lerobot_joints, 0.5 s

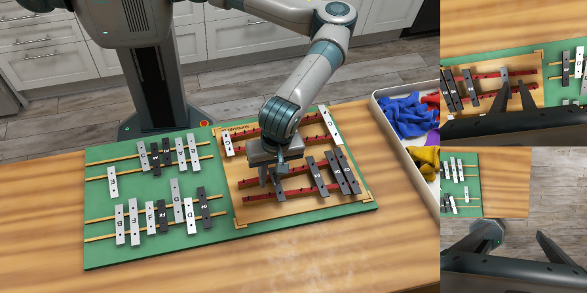R joints -16 135 28 110 132 -80 34, 480 -363 1141, 0 0 -100, 0 -100 0, 128. L joints 92 55 -91 93 91 -91 46, 633 392 898, 0 0 -100, 14 -99 0, 28. Torso joints 628. Base. Camera 1095 259 1727, -57 1 -82, 6 100 -3
{"right_j1.pos": -16.2, "right_j2.pos": 134.8, "right_j3.pos": 27.9, "right_j4.pos": 110.3, "right_j5.pos": 131.9, "right_j6.pos": -80.3, "right_j7.pos": 34.3, "right_grip.pos": 100, "left_j1.pos": 92.3, "left_j2.pos": 54.9, "left_j3.pos": -91.1, "left_j4.pos": 92.7, "left_j5.pos": 91.0, "left_j6.pos": -90.7, "left_j7.pos": 45.9, "left_grip.pos": 22, "t1.pos": 628.4, "forward.pos": 0.0, "left.pos": 0.0, "turn_left.pos": 0.0}

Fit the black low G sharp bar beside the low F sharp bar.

{"right_j1.pos": -16.1, "right_j2.pos": 134.7, "right_j3.pos": 27.9, "right_j4.pos": 110.3, "right_j5.pos": 132.0, "right_j6.pos": -80.4, "right_j7.pos": 34.3, "right_grip.pos": 100, "left_j1.pos": 92.0, "left_j2.pos": 40.9, "left_j3.pos": -91.1, "left_j4.pos": 91.5, "left_j5.pos": 91.3, "left_j6.pos": -90.0, "left_j7.pos": 58.6, "left_grip.pos": 22, "t1.pos": 628.0, "forward.pos": 0.0, "left.pos": 0.0, "turn_left.pos": 0.0}
